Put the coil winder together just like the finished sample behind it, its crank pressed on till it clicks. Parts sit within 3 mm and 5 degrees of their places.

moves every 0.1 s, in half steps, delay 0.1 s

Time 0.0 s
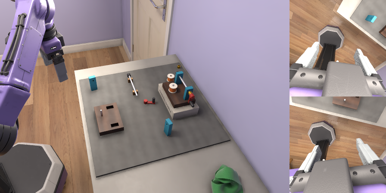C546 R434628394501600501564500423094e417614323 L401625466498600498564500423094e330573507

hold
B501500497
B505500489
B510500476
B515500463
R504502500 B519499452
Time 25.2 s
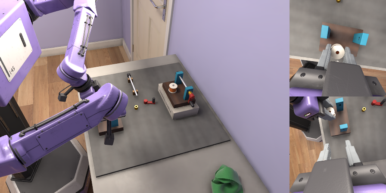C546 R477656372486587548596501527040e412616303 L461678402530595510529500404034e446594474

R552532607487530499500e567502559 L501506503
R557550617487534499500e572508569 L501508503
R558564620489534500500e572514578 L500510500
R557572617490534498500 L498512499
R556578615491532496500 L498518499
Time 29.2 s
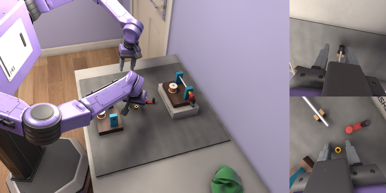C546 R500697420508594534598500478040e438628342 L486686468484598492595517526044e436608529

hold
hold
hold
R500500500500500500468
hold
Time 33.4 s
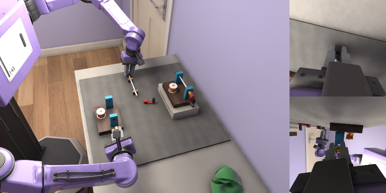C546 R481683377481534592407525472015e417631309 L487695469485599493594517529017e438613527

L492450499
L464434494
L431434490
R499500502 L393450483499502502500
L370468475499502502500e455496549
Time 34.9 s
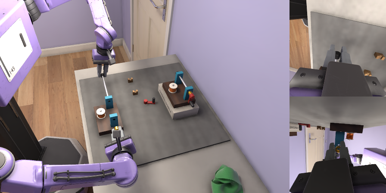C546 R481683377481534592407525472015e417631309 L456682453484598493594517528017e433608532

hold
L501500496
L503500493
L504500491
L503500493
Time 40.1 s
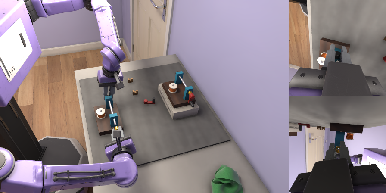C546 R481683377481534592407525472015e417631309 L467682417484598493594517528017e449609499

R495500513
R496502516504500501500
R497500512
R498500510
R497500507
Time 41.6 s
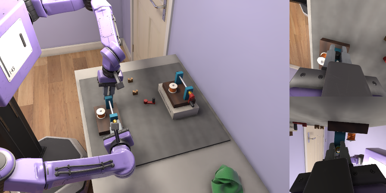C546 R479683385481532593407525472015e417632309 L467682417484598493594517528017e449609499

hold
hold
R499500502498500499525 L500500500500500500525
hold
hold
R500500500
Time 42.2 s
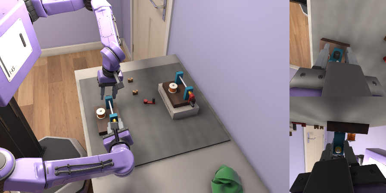C546 R478683386481532593407525472040e417632309 L467682417484598493594517528042e449609499

R503496486 L502490501
R509486461 L504476501
R520478443493502491500 L507456503
R532474442480506475500 L509442506
R541476467461510457500e475458471 L509436525
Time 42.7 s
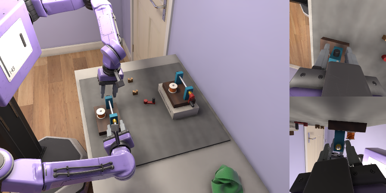C546 R480682381482533593407526473040e416631308 L468679418484598493594517528042e449608500

R549482500445512444500 L511434558
R556488537434510438500 L511444597
R559492568427508435500 L512456627
R559496590424504438500e545414539 L512470644
R558498603420502441500e571400575 L509480652
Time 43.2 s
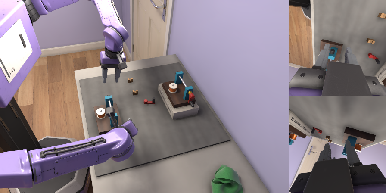C546 R490679381506567574419547464040e415619305 L470667430485599493595517528042e444601511

R556500608417498444500e586388614 L506488653
R554502614413496448500e595382662 L504492654
R551506615411496454500e590398703 L504494652
R551508615407496459500e574424738 L503496650
R547514609404496464500e552468755 L503498634
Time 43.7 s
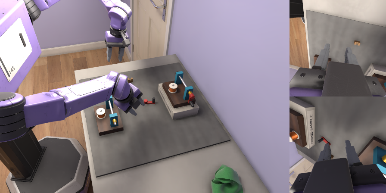C546 R502680403537589526440544434040e432598330 L472663462484598492594517528042e430600533

R542518600404498471500e529514759 L503496607
R531526585416498478500e508552725 L502496572
R520534564437500486500e497574666
R510532540461500491500e493568600 L499500513
hold
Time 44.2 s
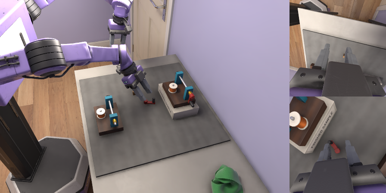C546 R511684423554579472447506415040e438600378 L472663483484598492594517528042e419602543

R500510504
hold
hold
hold
R499516502e503518497
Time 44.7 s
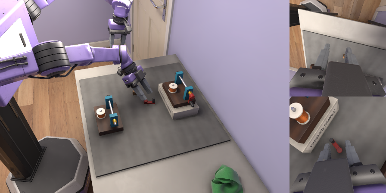C546 R511687425556576466447501415040e438606384 L472663483484598493594517528042e419602543

R497532501e508536497
R497542501e506542496
R498538499
R500530500
R500522500
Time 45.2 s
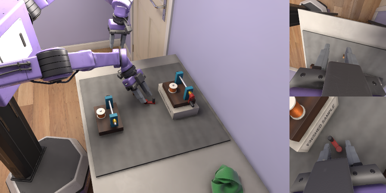C546 R511692425555576466447501415040e438611383 L472663483484598493594517528042e419602543

R500514500
R498508499
R498504499
hold
hold
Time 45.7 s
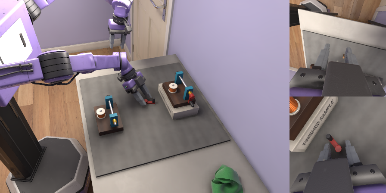C546 R511696425556576466447501415040e438613384 L472663483484598493594517528042e419602543

R500500500499500502470
hold
hold
hold
R498496499502502501500
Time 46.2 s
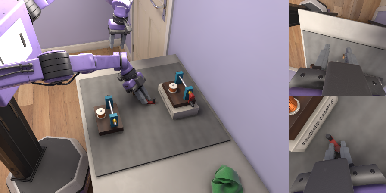C546 R511696425555576465447500415017e438614384 L472663483484598493594517528042e419602543

R498478495506502502492
R494458487515506506500
R485442466534514518500
R473436444553522529500e512436365 L499496497
R464440421568530540500e506448328 L500482485
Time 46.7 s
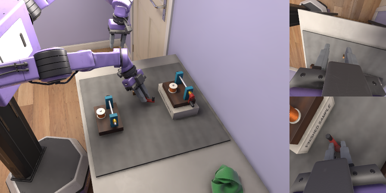C546 R509689422549582472443506418017e439608379 L472663484484598493594517528042e419602543

R457448408572536548500e492474314 L497466464
R454460398569538553500 L494464427
R451470395567540559500 L492474394e551482453
R450482392561540563500 L491492365e569488435
R448490391558540566500 L489504354
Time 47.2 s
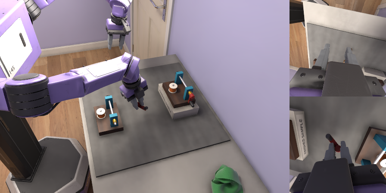C546 R500680403514599509420517443017e438602343 L471657471484598493594517528042e423599539

R448498393554538571500 L489516347
R448502398550536576500e469560432 L489524347
R448508404544534580500 L489532349
R448514413540532583500 L487540353
R450518431535528580500 L489550360
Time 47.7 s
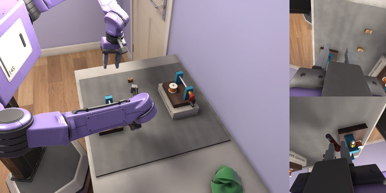C546 R489680382472585545406486469017e431612324 L469661440484598494594517528042e439598520

R453518451529522574500 L489560371
R461514480521514556500 L491564402
R471508503511508537500 L495562438
R483504517505502519500 L498556473
R489502517 L498548493
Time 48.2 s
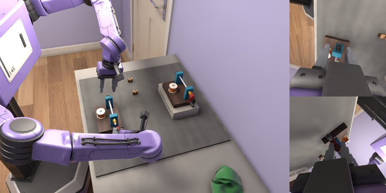C546 R481682375448558563416451476017e432622326 L468673417483598494594518528042e448604500

R496500511 L500540500
R498500506 L500534500
L501526498
L500518500
L500510500
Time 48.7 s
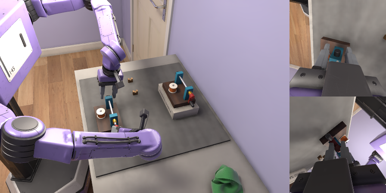C546 R480682377447556563417450475017e432623327 L468681417484598493594518528042e449609499

L499506502
L500504500
hold
hold
hold
hold
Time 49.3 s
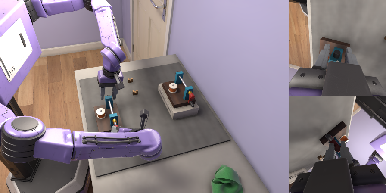C546 R480682377447556563417450475017e432623327 L468682417484598493594517528042e450610499

L500500500500500500467
hold
hold
hold
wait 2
R499500504504504500500
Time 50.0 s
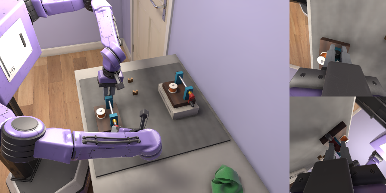C546 R480682377447557563417450475017e432623327 L468682417484598493594517528017e450610499

R498500506506506500500
R495500507
R496500509504502501500
R496500509
R498500510e496510499
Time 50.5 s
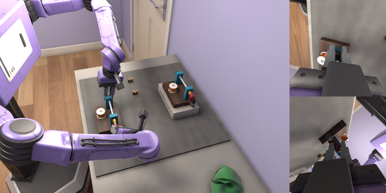C546 R479682378448554566417450476017e432623325 L468682417484598493594517528017e450610499

R496500509e495504496
R496500511e497504497
R495500513
R497500514
R497500512
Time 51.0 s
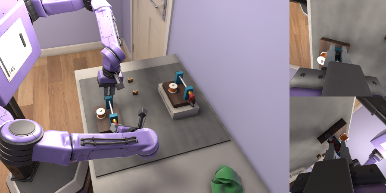C546 R478682381448554566417450476017e431624325 L468682417484598493594517528017e450609499

R498500510
hold
hold
R499500502 L500500500
R501500498
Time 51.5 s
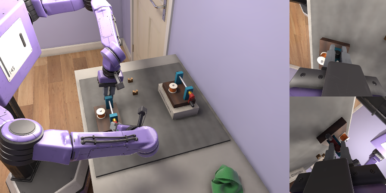C546 R478682382448554566417450475017e432624325 L468682417484598493594517528017e450609499

R501500496
R502500494
R502500494
hold
hold
R500500496500500500525 L499500502500500500525
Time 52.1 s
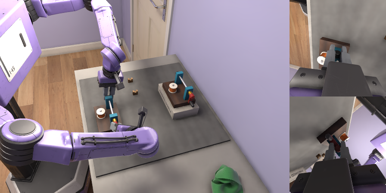C546 R478682381448554566417450475017e432624325 L468682417484598493594517528017e450609499

hold
hold
hold
R503496497 L500496500
R517480479 L502482501
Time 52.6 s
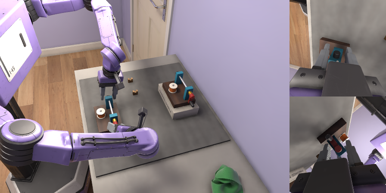C546 R478682381448554566417450475042e431624325 L468682417484598493594517528042e450609499

R533456455 L506464500
R544424427 L510442502
R544402410 L512424507
R535400413 L512402524
R523418430 L511388539
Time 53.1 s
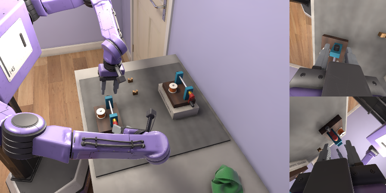C546 R486670368448554566417450476042e433621328 L469672418484598493594517528042e449605499

R512448459 L506396545
R505474483 L504418538
L503452525
R501500498500500500500
L501494503
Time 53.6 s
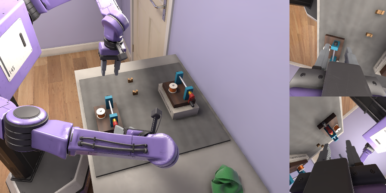C546 R488661361448554566417450475042e435618331 L471655425484598492594517528042e445596506

hold
hold
hold
hold
hold
hold
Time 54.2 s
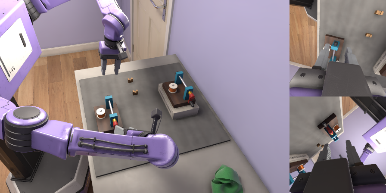C546 R488661361448554566417450476042e435618331 L471654425484598493594517528042e445595506

hold
hold
hold
hold
hold
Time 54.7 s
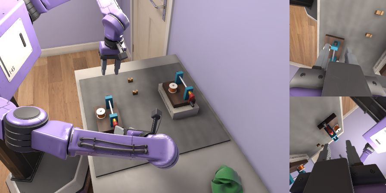C546 R488661361448554566417450476042e435618331 L471655425484598493594517528042e445595506

done
